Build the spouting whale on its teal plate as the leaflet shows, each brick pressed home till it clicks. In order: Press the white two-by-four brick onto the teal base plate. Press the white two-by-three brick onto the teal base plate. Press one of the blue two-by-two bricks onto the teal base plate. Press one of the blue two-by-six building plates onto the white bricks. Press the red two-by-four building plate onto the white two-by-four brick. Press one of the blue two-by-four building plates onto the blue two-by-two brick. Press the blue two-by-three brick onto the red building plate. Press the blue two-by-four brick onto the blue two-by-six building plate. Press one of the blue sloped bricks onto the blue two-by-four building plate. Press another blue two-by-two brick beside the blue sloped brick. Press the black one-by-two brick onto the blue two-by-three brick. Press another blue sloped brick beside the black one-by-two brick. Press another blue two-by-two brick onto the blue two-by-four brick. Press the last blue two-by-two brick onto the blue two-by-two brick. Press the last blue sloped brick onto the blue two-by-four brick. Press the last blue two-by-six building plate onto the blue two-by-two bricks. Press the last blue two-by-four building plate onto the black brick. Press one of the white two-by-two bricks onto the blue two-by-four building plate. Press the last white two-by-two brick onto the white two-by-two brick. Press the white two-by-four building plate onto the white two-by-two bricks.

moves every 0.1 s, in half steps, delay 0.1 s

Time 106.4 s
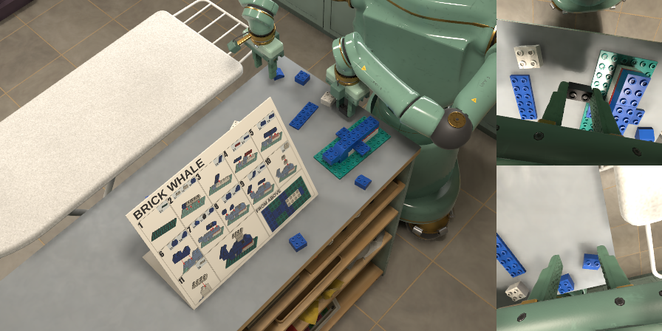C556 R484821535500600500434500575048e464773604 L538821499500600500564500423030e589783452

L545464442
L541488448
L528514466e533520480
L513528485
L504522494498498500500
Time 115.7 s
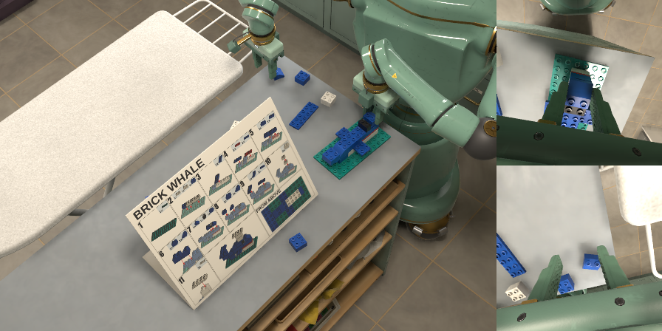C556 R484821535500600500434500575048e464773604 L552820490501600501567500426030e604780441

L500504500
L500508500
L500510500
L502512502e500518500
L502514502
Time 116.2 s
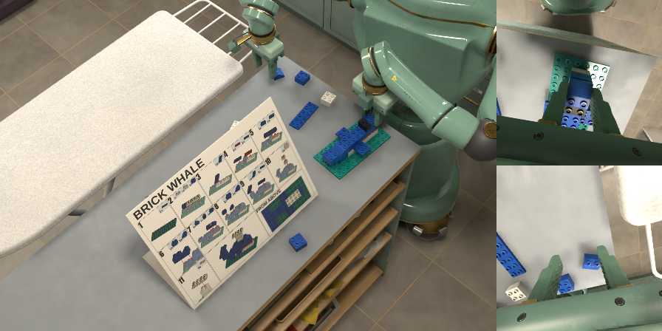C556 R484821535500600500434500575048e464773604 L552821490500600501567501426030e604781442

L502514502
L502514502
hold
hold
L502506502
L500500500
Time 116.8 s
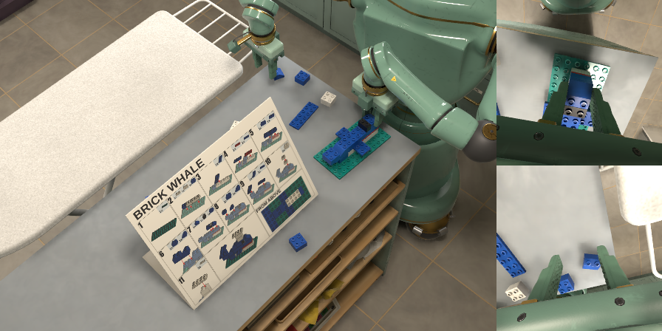C556 R484821535500600500434500575048e464773604 L552822490500600501567500426030e604782442

hold
L502500502500500502517
hold
hold
L500498500
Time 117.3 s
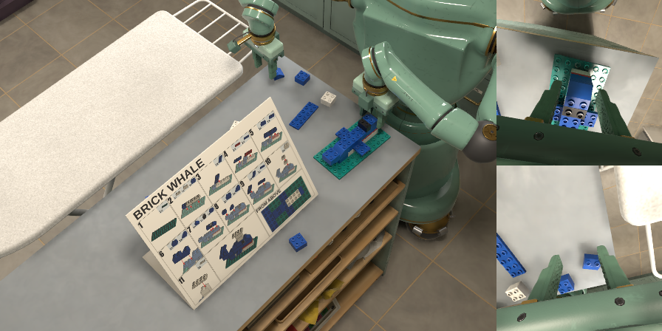C556 R484821535500600500434500575048e464773604 L552822490500600501567501426047e604782442

hold
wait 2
R520500505504496494500 L500476500
R542502508509492490500 L498454496500496498500
R563502514515488485500 L489442481502478498500
R577506516519486481500 L480444465504460496500
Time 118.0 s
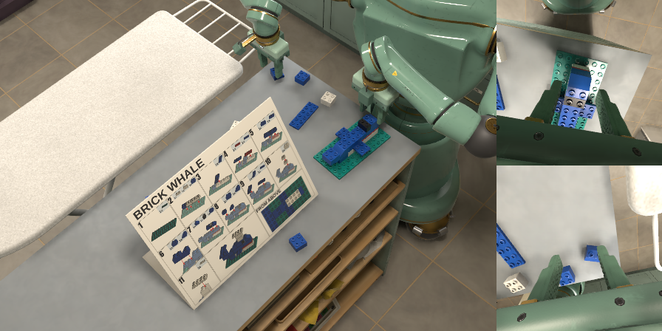C556 R490821536505600504431500573048e463772602 L552815490501600501570500428047e604777442

R583510517521486479500 L471456452506446494500
R577514516521486481500 L467474446508438494500e508476498
R557518513515488485500 L465486444510434497500
R538522508511492491500 L463492444508434498500
R520514505 L463496446508436498500
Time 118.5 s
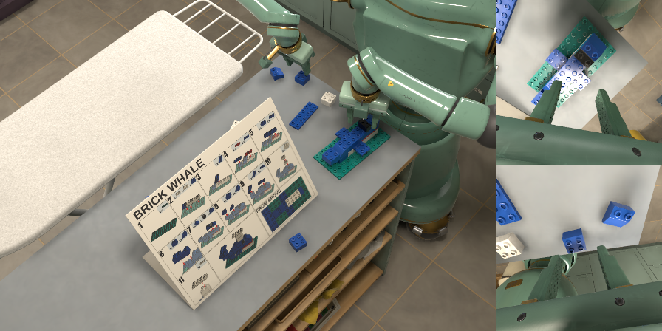C556 R508825540518596522423500564048e460770590 L543807476502599510597500475047e606767441

L463500446508436500500
R502500500500500498500 L463504444508434502500
L461506444508434502500
L461508444508436502500
R500498502 L459510444508436504500
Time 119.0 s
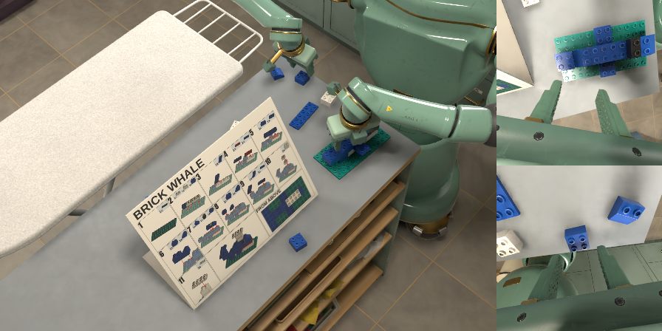C556 R510826540519595524422500563048e460770587 L533807460494598518593500536047e607766441

L459510444508436506500
L461512442506436508500
L459514440504434508500
L459516442504434508500
L459516442503434510500
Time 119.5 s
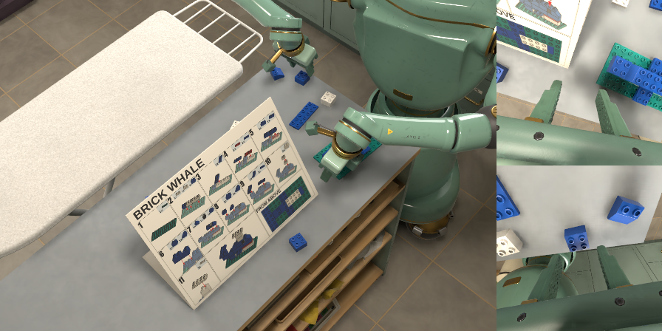C556 R510826540519595524422500563048e460770587 L522811444478596515555499583047e606768441

L459518438501434512500
L459520438499436512500
L459520440499436510500
L461522438499434510500
L462524436497436512500
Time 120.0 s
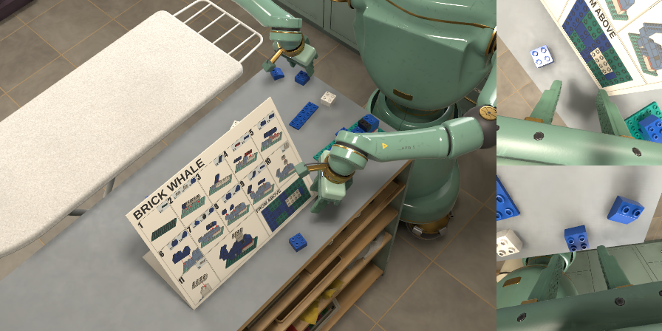C556 R510826540519595524422500563048e460770587 L511816427465593499497499600047e601770443

L465528438495438512500
L469530446493444510500
L474528458494456506500
L481524473496470504500
L493516488498486504500
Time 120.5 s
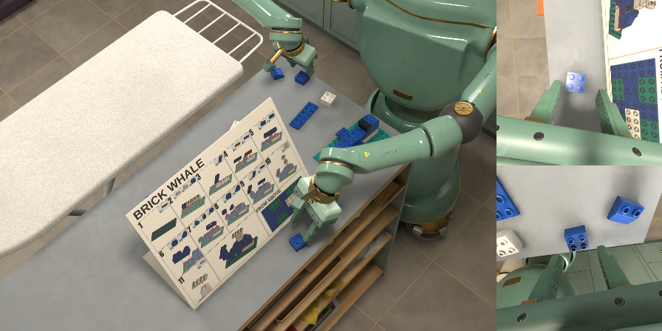C556 R510826540519595524422500563048e460770587 L503823412463591479449500586047e592774449

hold
L500500502
hold
R500504500
R500518498
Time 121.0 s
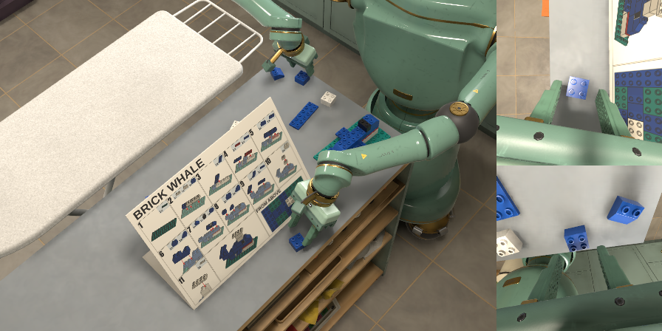C556 R510826540520595524422500563048e460770587 L502825411463590477446500584047e590775450

R500534498
R500536498
R500528498
R500516500
R500506502
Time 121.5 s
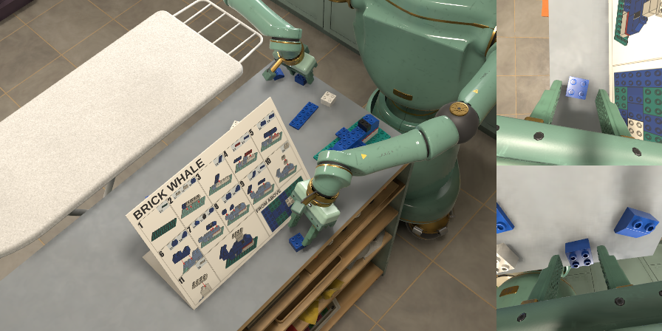C556 R509834539519595525422500563048e460773586 L502825411463590477446500584047e590775450

hold
hold
R502500500500500500460
R502500500500500500460
R500498500500500500460
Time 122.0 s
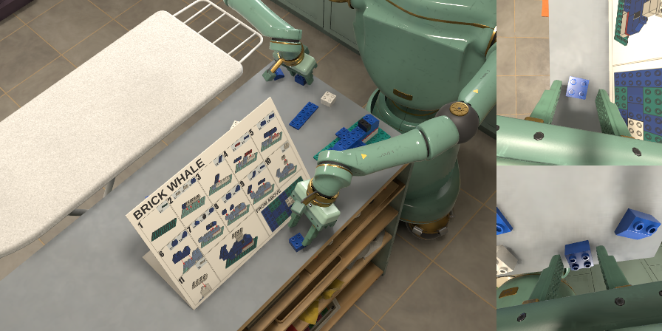C556 R510835540520595524422500563032e460774586 L502825411463590477446500584047e590775450

R500498500498500500490
R500500500498500500490
R502500502500500500490
hold
hold
hold
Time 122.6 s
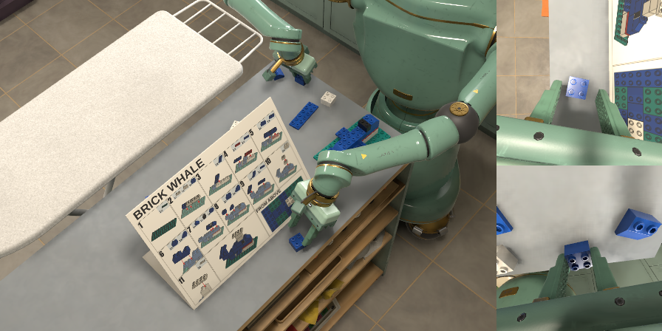C556 R509835540520595524422500563030e460774586 L502825411463590477446500584047e590775450

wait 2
R504480492
R511458481500502500500
R524446457500504500500
R538442436500506500500
R547446420500508500500
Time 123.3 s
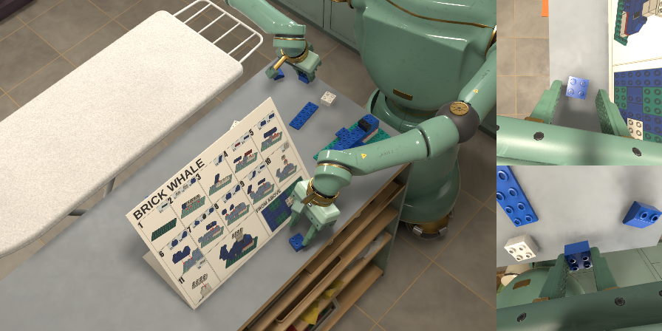C556 R514824531520595523424500565030e460766575 L502825411463590477446500584047e590775450

R551452413500508500500
R551456411500508500500
R553460409498508498500
R553466407498508498500
R553472405498510500500
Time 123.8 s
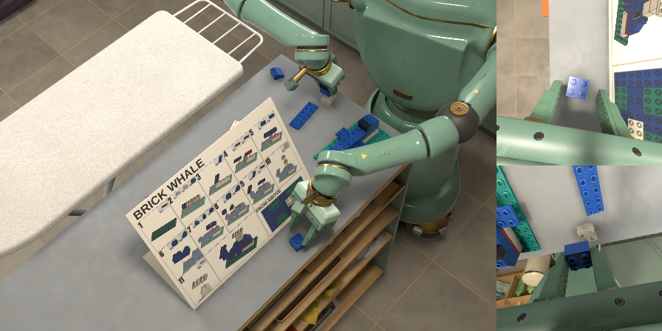C556 R527813509522595523428500570030e466757552 L502825411463590477446500584047e590775450

R554480403498510500500
R553492405498508500500
R549512417498508500500
R538532434498508500500
R520544463
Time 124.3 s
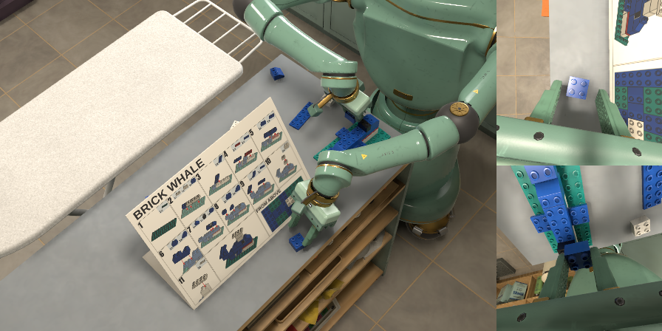C556 R541812484523595522434499575030e480753529 L502825411463590477446500584047e590775450

R505546486
R498530498
R500514502
hold
hold
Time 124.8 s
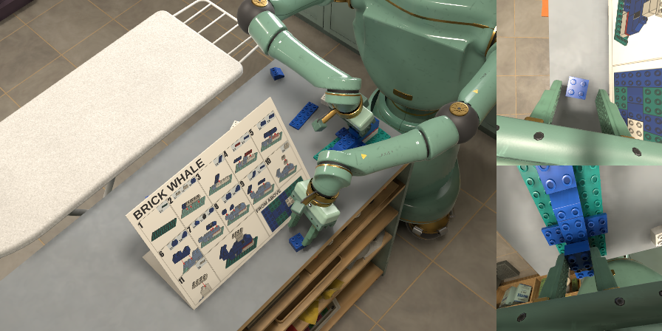C556 R542820481523595520435500576030e482759524 L502825411463590477446500584047e590775450

hold
R500500502
hold
R502502504
hold
R502504502
R502506502
R502508502
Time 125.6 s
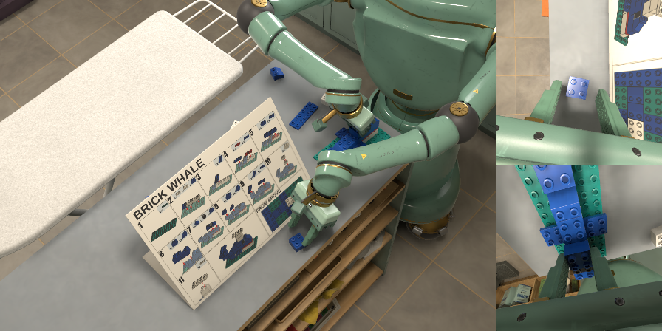C556 R542821482523595520435500576030e482759524 L502825411463590477446500584047e590775450

R500510500
R500514500
R500516500
hold
hold
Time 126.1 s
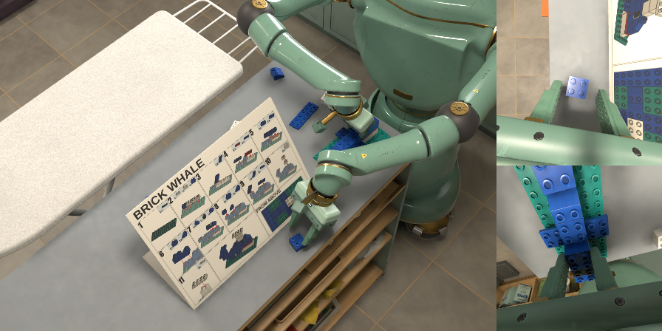C556 R542822482524595521435500576030e482760524 L502825411463590477446500584047e590775450

R500506500
R500500502
R500498502
R500498502500498500518
hold
hold
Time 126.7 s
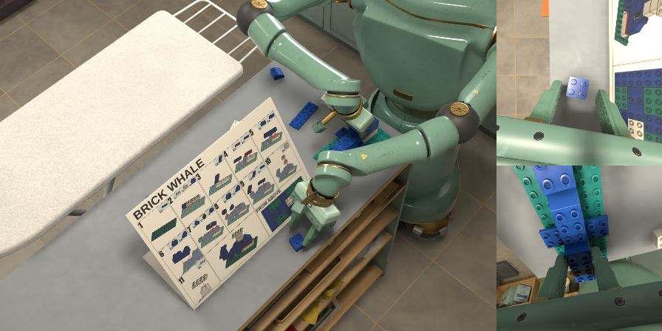C556 R542822482524595521434500575048e482760524 L502825411463590477446500584047e590775450

hold
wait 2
R500478500 L502518502500498500500
R498456504 L502534502
R489446519500504500500 L500536502500498500500
R474446537500506500500 L500530502
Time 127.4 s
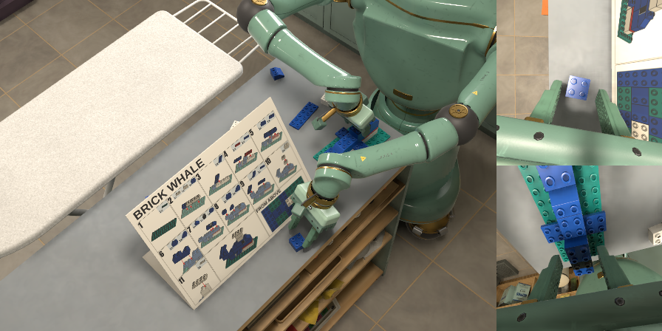C556 R542817482523595521434500575048e482757525 L502829411463590476445499584047e590777450

R457460558500508500500 L500516502
R446476573500510500500 L502504500498500500460
R441490579500512500500 L502500502498500500460
R437498583502512500500 L500500502500500500460e498492502
R437506581502512500500 L500498502500500500490e496494504
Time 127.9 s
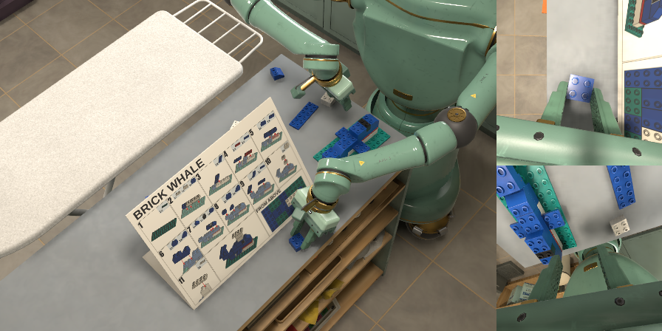C556 R530808497525595517441501581048e471752544 L502833411463590475445500583031e590779450

R437512581502512500500 L500498500500500500490e498498502
R439516581502510502500 L500498500500500500490
R439520581502510502500
R441522579502512500500
R441524579502512500500
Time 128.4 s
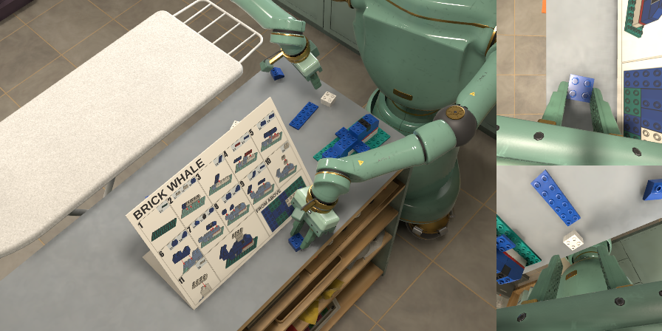C556 R512812521527595514451501587048e461760579 L502833411463590476445500583030e590779451

R439530581502512500500
R442532577502510500500
R446536571502510502500
R452536561502508502500
R465536546502506500500
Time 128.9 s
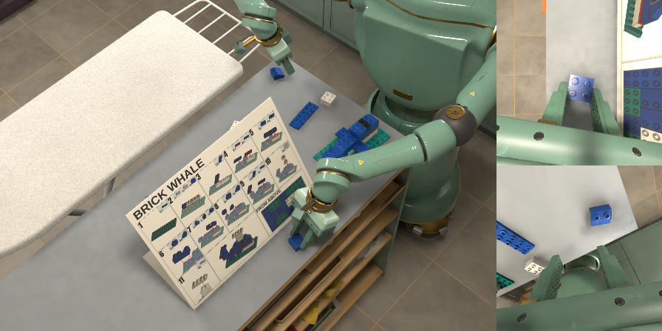C556 R497820539529595511460501592048e464772603 L502833411463590476445500583030e590779451

R480532529
R491518514502502502500 L502500500
hold
hold
hold
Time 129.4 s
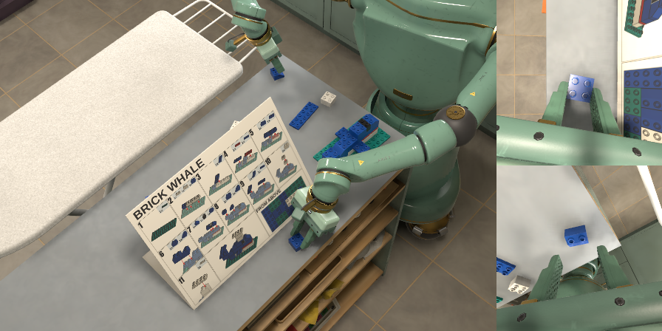C556 R492826546529595511463500593048e467778611 L502833411463590476445500583030e590779451

L510482505
L524466509500498500500
L551458519
L574460532502496500500
L589462547502494498500
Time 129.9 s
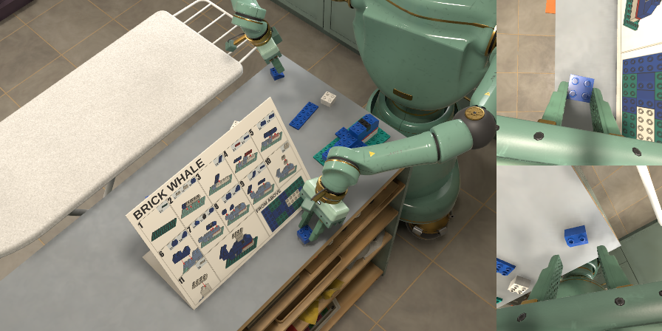C556 R492826546529595512463500593048e467778611 L510826414463589474444501583030e598774445

L587466557502494498500e586448471
L578468571502494498500e571446484
L566472580502494498500
L549476593502494498500
L530480600502494496500
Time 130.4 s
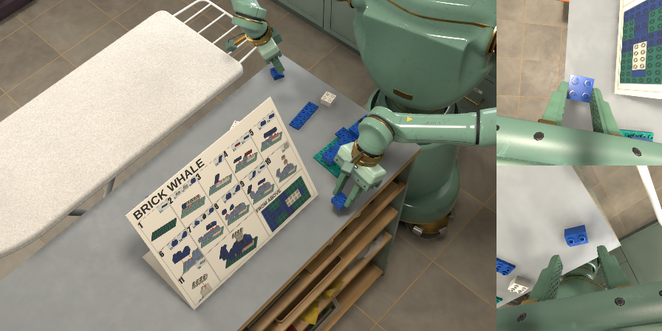C556 R492826546529595512463500593048e467777611 L530817432464589472439500579030e619760438

L512484605500494496500
L494488606500494498500
L480496601500494500500
L475502589500496500500
L478512565502498500500
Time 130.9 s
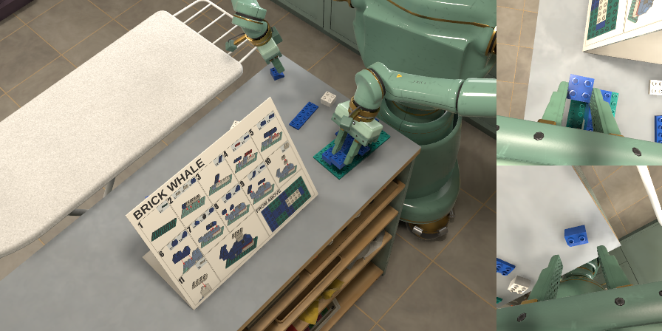C556 R492826546529595512463500593048e467777611 L529815459467590470435501576030e612749444

L486518541502498500500
L493514520
L498506506
L500502502
hold
